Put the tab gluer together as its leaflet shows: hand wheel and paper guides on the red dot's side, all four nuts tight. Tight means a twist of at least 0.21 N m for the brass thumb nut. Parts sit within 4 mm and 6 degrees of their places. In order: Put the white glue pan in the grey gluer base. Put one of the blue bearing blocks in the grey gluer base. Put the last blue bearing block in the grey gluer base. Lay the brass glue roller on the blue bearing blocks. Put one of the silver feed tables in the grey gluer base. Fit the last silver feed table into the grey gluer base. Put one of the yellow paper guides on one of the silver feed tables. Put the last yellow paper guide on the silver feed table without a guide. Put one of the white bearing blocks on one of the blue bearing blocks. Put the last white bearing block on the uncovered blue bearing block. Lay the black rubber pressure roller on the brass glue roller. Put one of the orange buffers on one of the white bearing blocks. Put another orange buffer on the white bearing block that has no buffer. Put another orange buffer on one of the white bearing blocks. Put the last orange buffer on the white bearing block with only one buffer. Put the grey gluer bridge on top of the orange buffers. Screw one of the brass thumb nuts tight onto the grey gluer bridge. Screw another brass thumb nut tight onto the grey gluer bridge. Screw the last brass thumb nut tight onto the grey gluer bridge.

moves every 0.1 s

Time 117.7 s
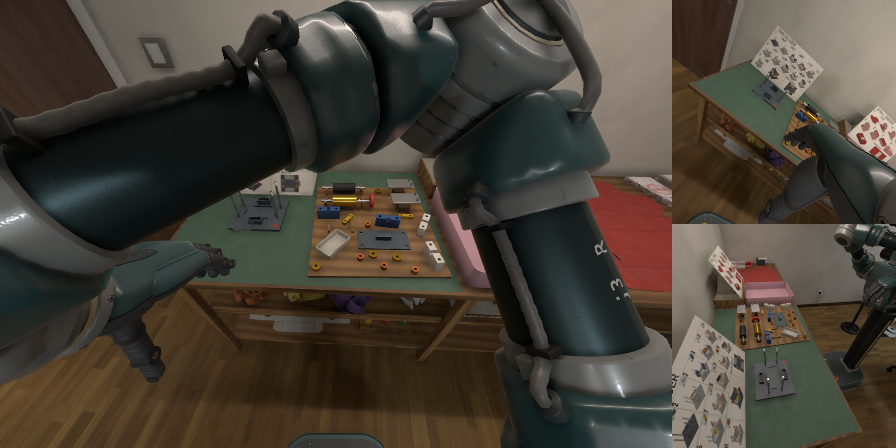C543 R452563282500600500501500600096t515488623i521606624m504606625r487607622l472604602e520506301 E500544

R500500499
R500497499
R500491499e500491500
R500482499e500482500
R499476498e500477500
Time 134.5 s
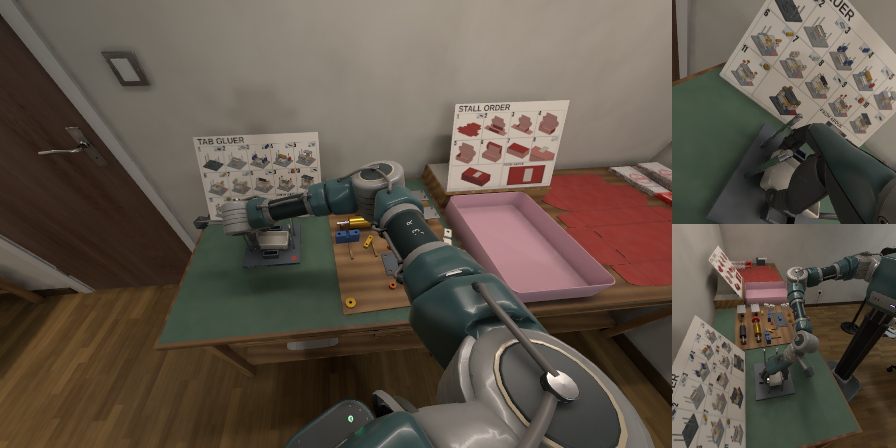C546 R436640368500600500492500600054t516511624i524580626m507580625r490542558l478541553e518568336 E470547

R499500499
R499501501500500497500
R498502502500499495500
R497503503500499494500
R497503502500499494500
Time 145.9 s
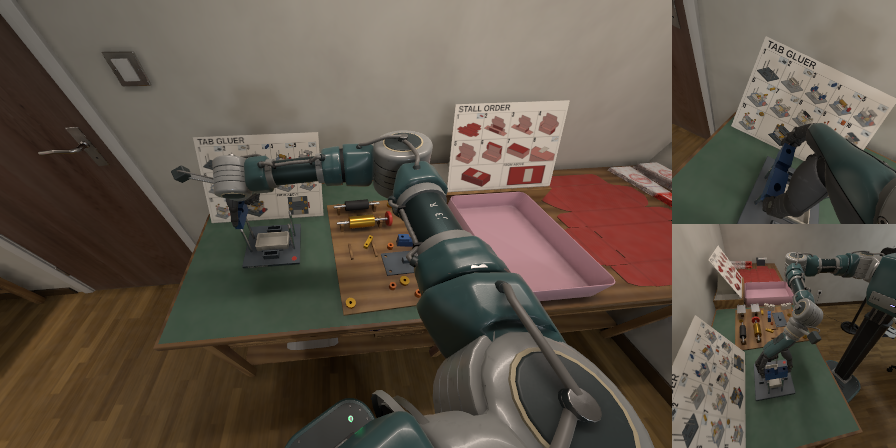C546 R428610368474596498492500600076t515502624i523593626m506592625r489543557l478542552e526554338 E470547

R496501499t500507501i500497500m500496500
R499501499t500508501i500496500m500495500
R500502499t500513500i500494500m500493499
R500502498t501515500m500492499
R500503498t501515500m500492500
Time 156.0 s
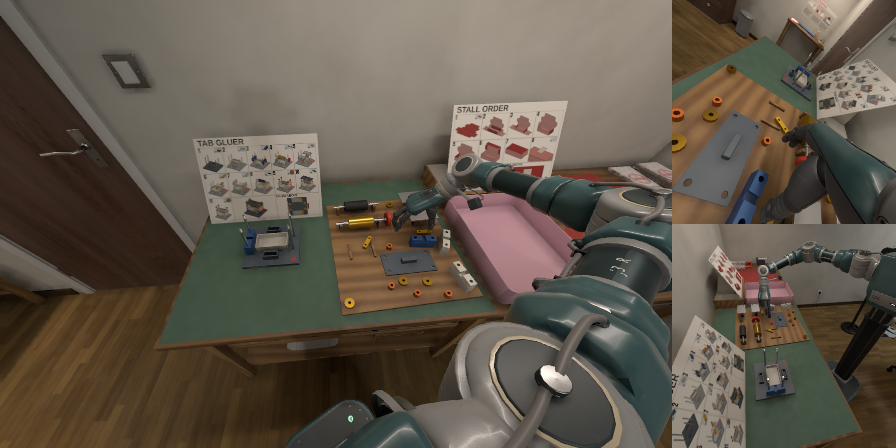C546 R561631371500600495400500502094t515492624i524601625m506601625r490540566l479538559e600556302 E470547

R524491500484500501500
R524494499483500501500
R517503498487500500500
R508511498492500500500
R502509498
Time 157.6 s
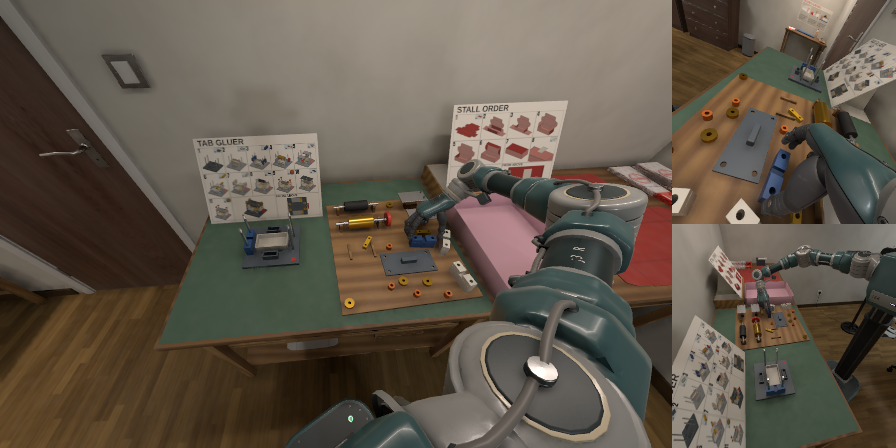C546 R570639368499596472400500504080t515501626i523596626m506596625r490540565l478539559e592561310 E470547

R499513499t500494499i500502500m500502500r500500501
R499509498t500492498i500503499
Rt500497499i500501500
R500500498
hold
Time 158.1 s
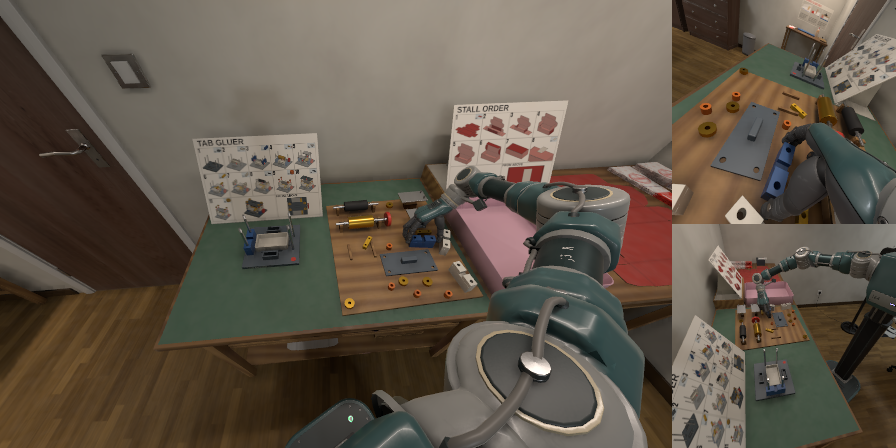C546 R570643368499596472400500504088t515495624i524598625m506598625r490540566l478539560e591562312 E470547

hold
Rt500503500i500497500m500497500
Rt500505500i500495500m500495500
Rt500505500m500495500
Rt500501500i501500500m500499500
Rt500509501i500496501m500496500r500500499l501500499
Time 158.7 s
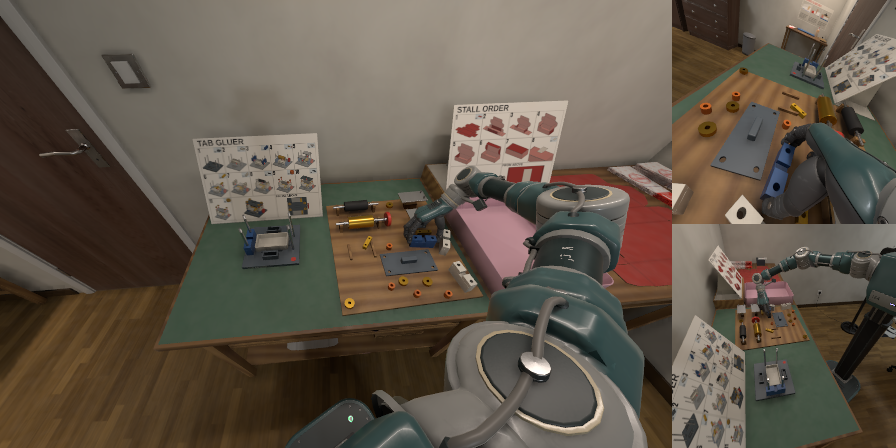C546 R570643368499596472400500504079t515500624i524594625m506594625r490540566l478539560e591563312 E470547

Rt500518501i499491501m500492500r500500497l501500497
Rt501525499i499488500m500488499
Rt501523499r500500497l501500497
R499498498r500500497
R499490498t501519500i500490501m500490499l501500498
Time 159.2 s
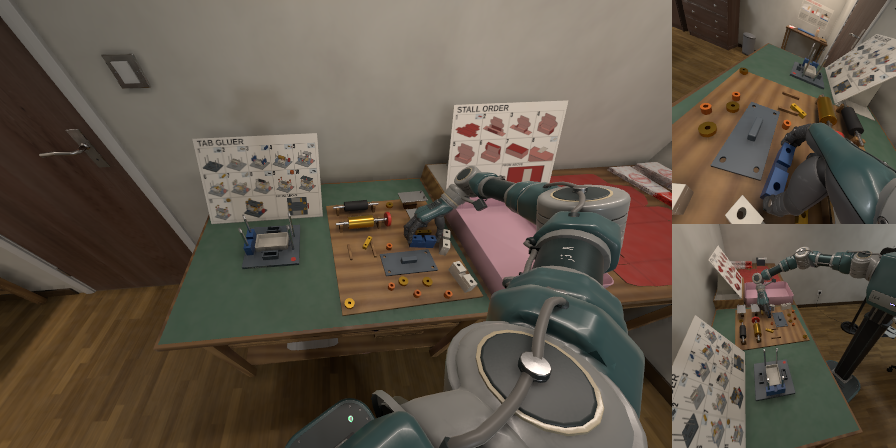C546 R570643368499596472400500504075t515503625i524592625m506592625r490540562l479539556e591562312 E470547

R499481499500501500500t501516500i500492501m500492500r500500497l500500498
R497470499500503500500t500514501i500493501m500493500l500500498
R492464498500506500500t500513500r500501497l500500498
R480463499500512500500r500501497l500501498
R468466499500517500500t501517500i499491500m499491499l500501498
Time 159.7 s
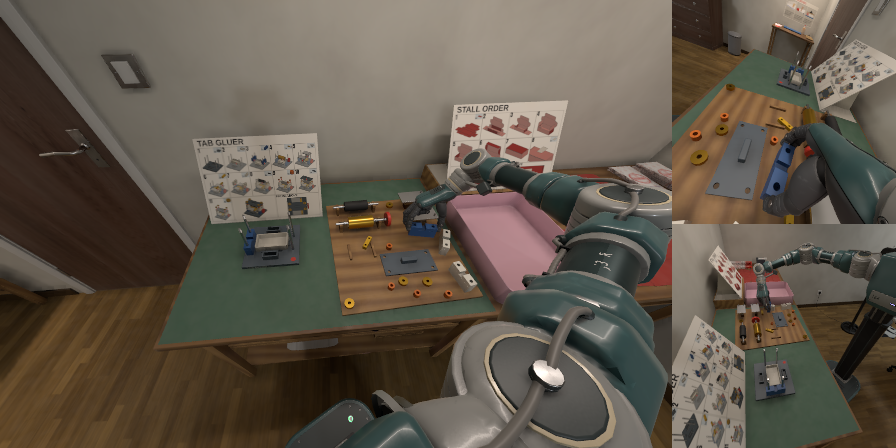C546 R566629368497596472401500513075t515502625i524592626m507593626r490541558l479540553e597557305 E470547

R459471500500519500500t501518500r500501498
R455475500500519501500t501517500i499492500l500501499
R453479500500519501500t501515501i500493501m500493500r500501499
R453481500500519500500t501513501i500494501m500494500r499502499
R452483500500519500500t500512501i500495501
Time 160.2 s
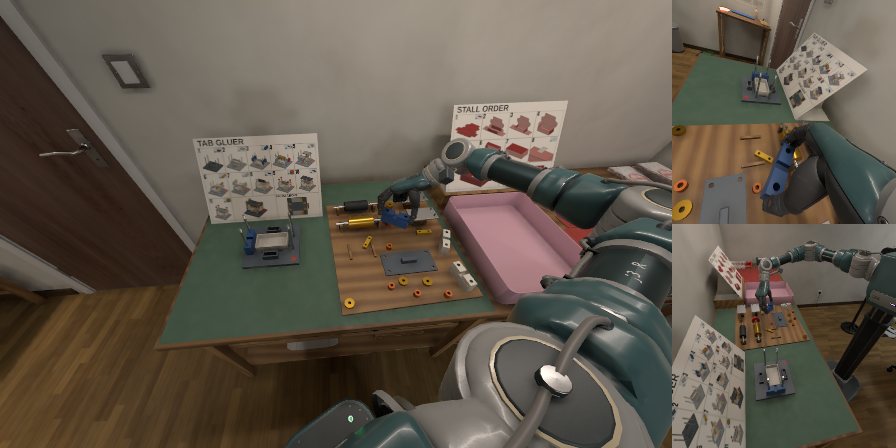C546 R542617370488596475411501546075t515502625i524592626m506592625r490542556l478541551e601554300 E470547

R452485500500519501500t500515500i500493500m500493499
R451486499500519501500t501521499i499490500m500490499
R451487499500519500500t501523499i499489500m500489499
R450488499501520500500t501521500i499490501
R450489499501520501500t500518500i500492501m500491500
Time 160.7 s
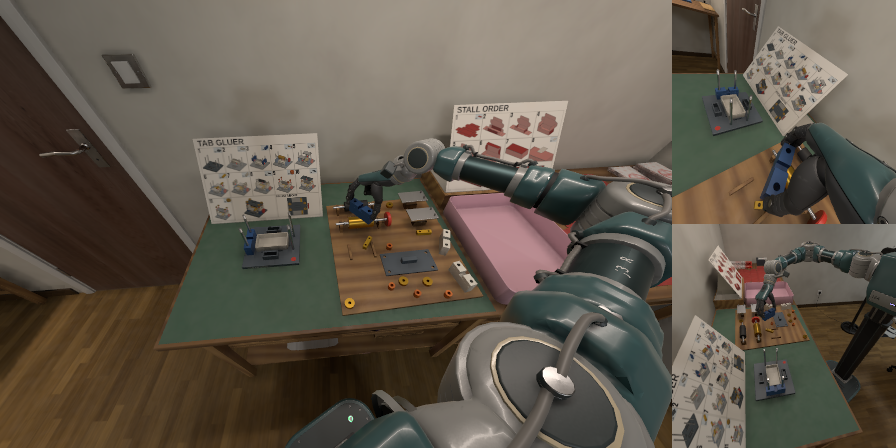C546 R514610371480596482435500576075t515502625i524592626m506592625r490543556l478541551e599555304 E470547

R450490499500519501500t500515500i500493501m500493500
R450491499500519500500t500514500
R449492499500520500500
R449494499500520501500e468495531
R450495499500519501500e462493532
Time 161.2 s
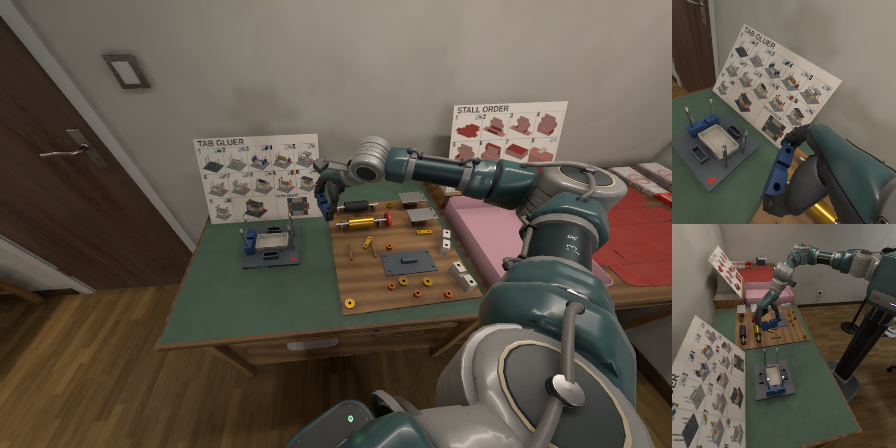C546 R487607371474596490465500594075t515502625i524593626m506593625r490543556l478541551e586557318 E470547

R451496499500519500500
R455501498500517500500
R461504498500515500500
R475510498500511500500
R487514498500507500500
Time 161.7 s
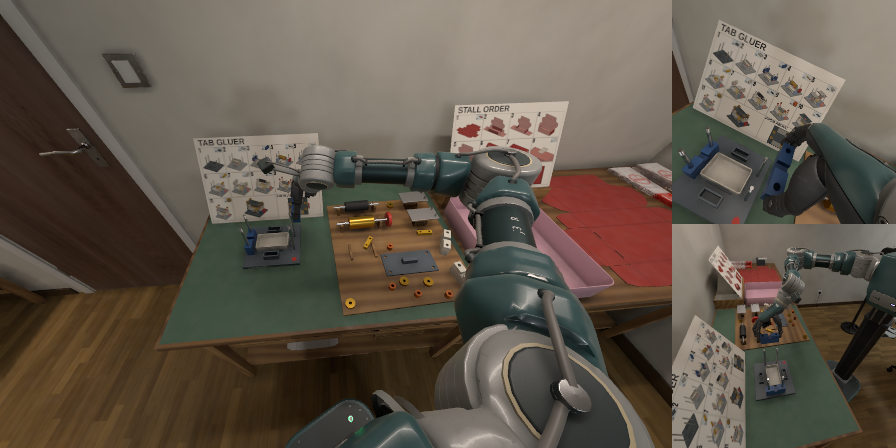C546 R469609372473596497490500600075t515502625i524593626m506593625r490543556l478541551e566557331 E470547

R496510498
R498503498
R499499499501500500500
hold
hold
hold
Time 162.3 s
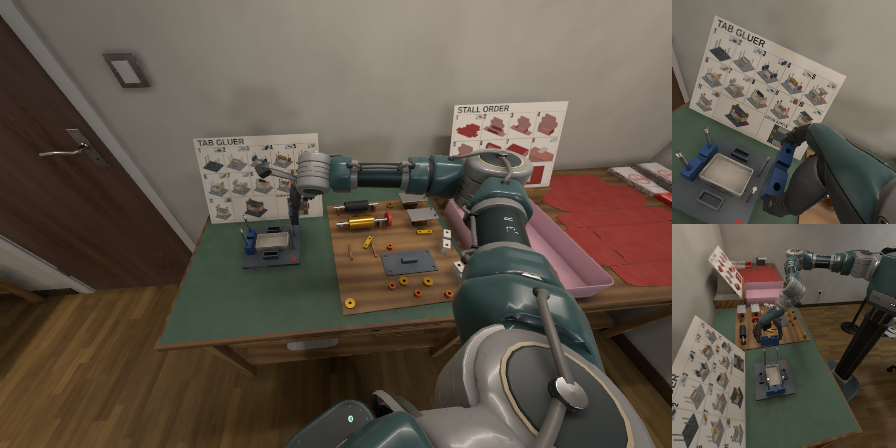C546 R468611372473596498492500600075t515502625i524593626m506593625r490543556l478541551e564559331 E470547

R493500497500500499500
R486500496501500499500
R484501496501500499500
R488502497501500499500t502514500e489499504
R493502498e492497503
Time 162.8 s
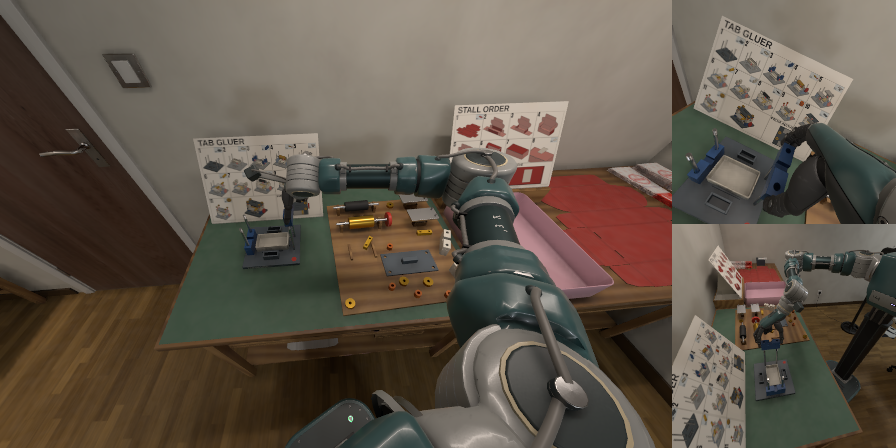C546 R463611371474597499492499600075t515502625i524593626m506593625r490543556l478541551e559559333 E470547

Re497500501
R500501498
R500501499t500512500i499494500m500494499
R500504498t500511501m500494500
R499503498
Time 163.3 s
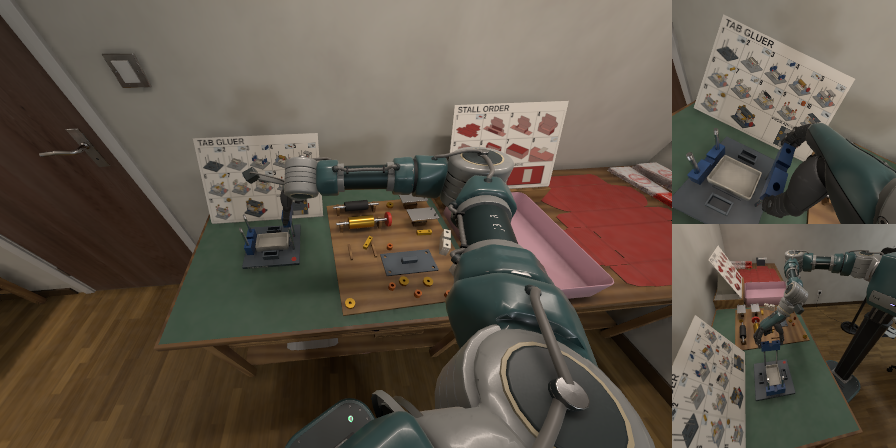C546 R462612371474597499492499600075t516502624i524592626m506592625r490543556l478541551e558559334 E470547

R500504498t500510501i500496501m500495500
R500505499
R500507499t500514500i500494500m500494499
R499508499t500518500i500491500m500492499
R500507499t500520500m500491500
